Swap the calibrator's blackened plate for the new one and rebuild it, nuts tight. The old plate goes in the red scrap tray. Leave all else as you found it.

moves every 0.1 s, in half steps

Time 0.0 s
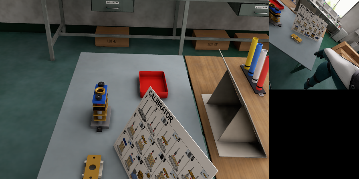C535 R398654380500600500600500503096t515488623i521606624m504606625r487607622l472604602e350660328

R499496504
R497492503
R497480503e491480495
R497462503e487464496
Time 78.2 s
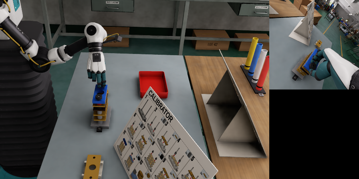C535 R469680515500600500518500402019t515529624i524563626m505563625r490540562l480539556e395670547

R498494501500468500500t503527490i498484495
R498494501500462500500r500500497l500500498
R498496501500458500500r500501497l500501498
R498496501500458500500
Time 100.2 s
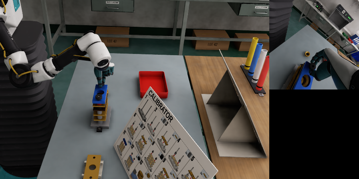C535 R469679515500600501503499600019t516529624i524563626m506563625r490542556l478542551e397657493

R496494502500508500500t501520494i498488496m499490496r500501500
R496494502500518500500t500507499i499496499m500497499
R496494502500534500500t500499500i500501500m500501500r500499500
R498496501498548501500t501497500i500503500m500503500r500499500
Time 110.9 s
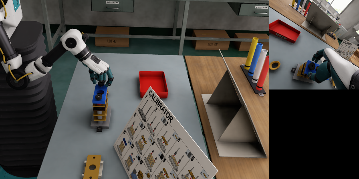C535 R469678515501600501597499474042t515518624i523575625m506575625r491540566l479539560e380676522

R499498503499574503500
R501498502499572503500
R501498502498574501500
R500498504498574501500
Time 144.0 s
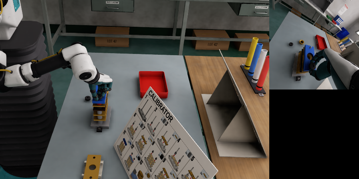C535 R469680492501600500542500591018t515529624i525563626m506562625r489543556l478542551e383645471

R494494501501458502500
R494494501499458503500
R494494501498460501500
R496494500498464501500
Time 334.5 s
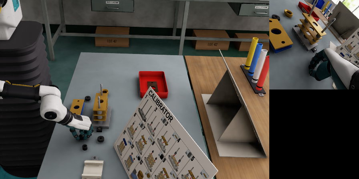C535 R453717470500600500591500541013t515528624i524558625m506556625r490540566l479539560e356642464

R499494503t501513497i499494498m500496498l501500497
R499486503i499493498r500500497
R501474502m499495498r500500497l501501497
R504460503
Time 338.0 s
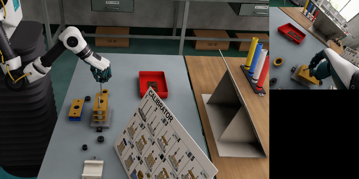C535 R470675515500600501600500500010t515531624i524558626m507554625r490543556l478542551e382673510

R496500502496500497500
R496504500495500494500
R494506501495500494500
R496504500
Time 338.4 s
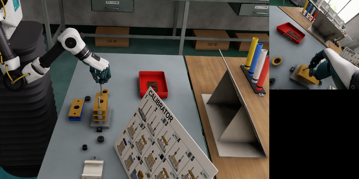C535 R469676515503600498600497500010t515531624i524558626m507554625r490543556l478542551e380674511

R496506502499500498500
R498506501
R501508502
R501506502
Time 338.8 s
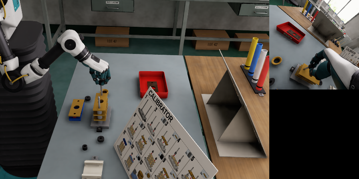C535 R469677514503600498600497500010t515531624i524558626m507554625r490543556l478542551e378675511

R500506504
R499504503
R499502503
hold
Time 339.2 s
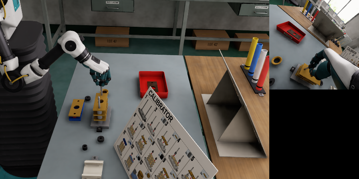C535 R469679514503600498600497500010t515531624i524558626m507554625r490543556l478542551e377675512

hold
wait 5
R498504501
R500510500
R500514500
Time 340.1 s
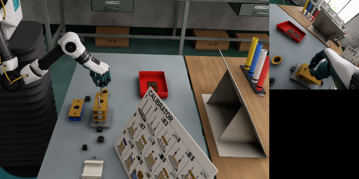C535 R469680514503600498600497500010t515531624i524558626m507554625r490543556l478542551e377675512

R499516503
R499518503
R498518501
R498518501
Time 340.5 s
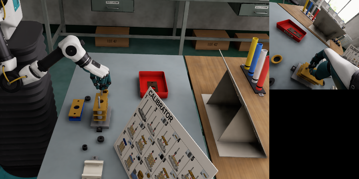C535 R469684514503600498600497500010t515531624i524558626m507554625r490543556l478542551e375676512

R498518501
R498518501
R498518501
R499518503
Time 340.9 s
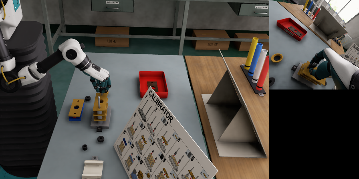C535 R469688514503600498600497500010t515531624i524558626m507554625r490543556l478542551e373676513

R499518503t501510497i498491496
R499514503
R499508503
R499504503i498489496
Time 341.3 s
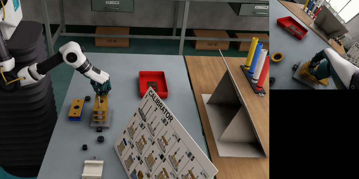C535 R469691514503600498600497499010t514531624i524558625m507554625r490543556l478542551e371677514

R499502503
hold
hold
hold
Rt501505499i499495499
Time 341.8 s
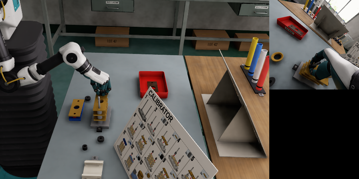C535 R469692514503600498600497500010t514531624i524558625m507554625r490543556l478542551e371677514

Rt501500500i500500501
Rt500498500i500502500m500502500
Rt500496500i500504499m500505500
Rt500490500i500512499m500517500r500499502l500499501
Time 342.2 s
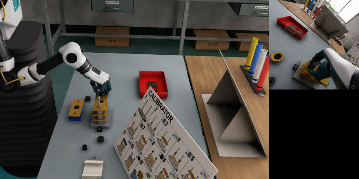C535 R469692514503600498600497500014t514529624i524561626m507556625r490543556l478542551e371677514

Rt500489500i500513499m500519500r500500504l501498505
Rt501495500i500509500m500512500r500498506l500499504
Ri500503500r500499503l501498504
Rr500497504l500499504
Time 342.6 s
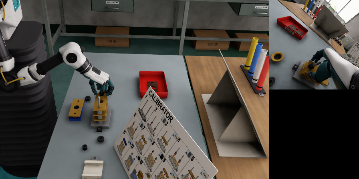C535 R469692514503600498600497500037t515521624i524573625m507573625r490541561l478540555e371677514

Rr500498503l501499504
Rr500499503l500501503
Rr500500502l500500502
Rl500500501
Rr500501501
hold
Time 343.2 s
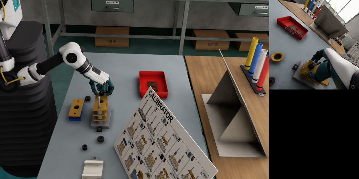C535 R469692514503600498600497500036t515521624i524572625m507573625r490540566l479539560e371677514

R499496503
R499486503
R499474503
R499456503501500502500
R499442503502500504500
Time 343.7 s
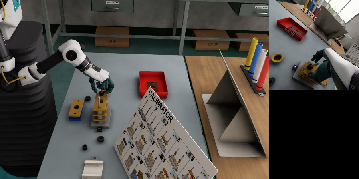C535 R469688514503600498600497499036t515521624i524572625m507573625r490541566l479539560e373677513

R499434503502500504500
R499432498504500503500
R501444479502496504500
R503460456502490504500
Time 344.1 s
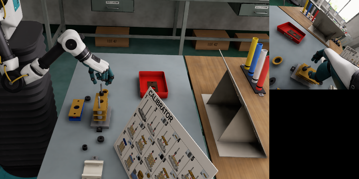C535 R469676513501600500600499500036t515521624i524572625m507573625r490541566l479539560e379673507

R507478432501486502500
R507490414500484500500
R508498407502482499500
R506502408502480499500
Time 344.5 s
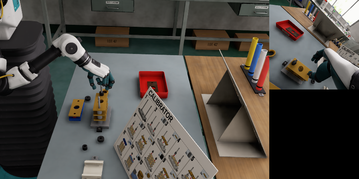C535 R470674497500600500599500511036t515521624i524572625m507573625r490541566l479539560e374656478

R504510409502480499500
R501518412500480500500
R497534421500480500500
R491548428500480500500
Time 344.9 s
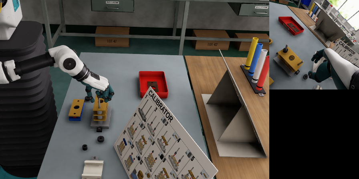C535 R471677480499600500597501524036t515521624i524572625m507573625r490541566l479539560e368634460

R485560434501480497500
R481564438501480497500
R475566441500482500500
R472568443500484500500
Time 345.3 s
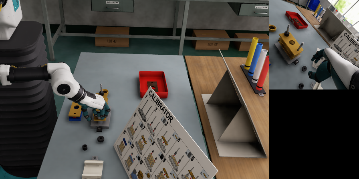C535 R467690467500600501593500537036t515521624i524572625m507573625r490541566l479539560e366629458

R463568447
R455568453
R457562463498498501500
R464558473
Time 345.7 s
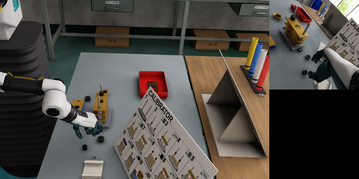C535 R460702459500600501591500541036t515521624i524572625m507573625r490541566l479539560e363630458

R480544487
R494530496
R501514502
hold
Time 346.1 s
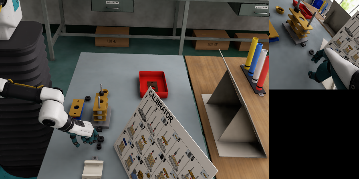C535 R457711456500600501591500542036t515521624i524572625m507573625r490541566l479539560e362636460

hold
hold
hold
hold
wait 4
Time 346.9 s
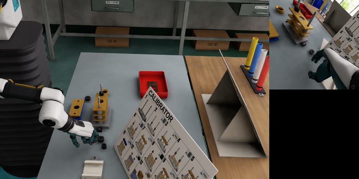C535 R457711456500600500591500542036t515521624i524572625m507573625r490541566l479539560e362636461

R506494504500506500500t500501500
R516492505500510500500t500505500i499497500m499498500r500500499l500500499
R529488508500516500500t500501500i499499500m499500500r500499500l501500500
R538484508500520500500t500505500i499497500m500497500r500500499l500500499
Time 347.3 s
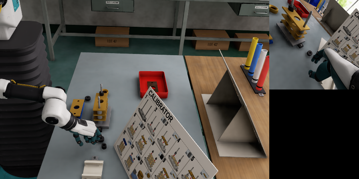C535 R460710456500600501593500536032t515524624i523571625m506572625r490540565l479539559e363638462

R546484508500524500500t500501500i500499500m501500500r500500501l500500501
R549488509499526498500t500505500i500497500m500498500r500500499l500500499
R549494509499528498500t500498500i501500500r500500501l500500501
R546498508498526501500
